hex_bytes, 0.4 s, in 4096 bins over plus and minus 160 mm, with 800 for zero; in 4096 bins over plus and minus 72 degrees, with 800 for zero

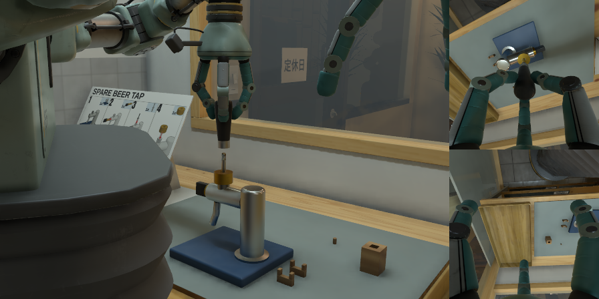R 173 29 401, 0 100 0, -29 0 96, 142, tips 0 -82 147, 71 41 147, -71 41 147. L -1 107 784, 0 100 0, -85 0 53, 23, tips 0 20 146, 16 -10 145, -17 -9 145. Base. Camera 379, 0 21 98, 100 -1 0

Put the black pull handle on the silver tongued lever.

8008008008008008000008008008008008008008008008008087FD8477F87F580BF17800800800800800800800800800800800800
